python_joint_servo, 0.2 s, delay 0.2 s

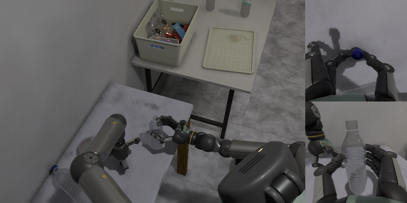R joints 38 34 -72 91 16 1 139, 665 19 146, 71 71 0, 71 -71 0, 51, tips 0 -38 145, 23 27 146, 0 30 146, -23 29 146. L joints 93 22 -121 68 -63 13 138, 630 210 30, -1 0 -100, -100 0 1, 25, tips 0 26 144, 23 -93 137, 0 -17 146, -23 -93 137. Torso joints 709. Camera -94 285 1296, 61 -20 -77, -38 -92 -6
right.servo_j([0.667, 0.600, -1.252, 1.595, 0.272, 0.020, 2.428])
right.gripper.move(0.051)
right.move_thumb(0.000, -0.038, 0.145)
right.move_index(0.023, 0.027, 0.146)
right.move_middle(0.000, 0.030, 0.146)
right.move_ring(-0.023, 0.029, 0.146)
left.servo_j([1.619, 0.387, -2.113, 1.181, -1.098, 0.233, 2.411])
left.gripper.move(0.025)
left.move_thumb(0.000, 0.026, 0.144)
left.move_index(0.023, -0.093, 0.137)
left.move_middle(0.000, -0.017, 0.146)
left.move_ring(-0.023, -0.093, 0.137)
torso.move(0.709)

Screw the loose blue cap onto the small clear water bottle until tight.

right.gripper.move(0.036)
right.move_thumb(0.000, -0.020, 0.141)
right.move_index(0.023, 0.019, 0.145)
right.move_middle(0.000, 0.019, 0.144)
right.move_ring(-0.023, 0.019, 0.144)
left.servo_j([1.648, 0.398, -2.099, 1.202, -1.128, 0.240, 2.412])
left.gripper.move(0.010)
left.move_thumb(0.000, 0.017, 0.142)
left.move_index(0.023, -0.085, 0.143)
left.move_middle(0.000, -0.003, 0.141)
left.move_ring(-0.023, -0.082, 0.143)
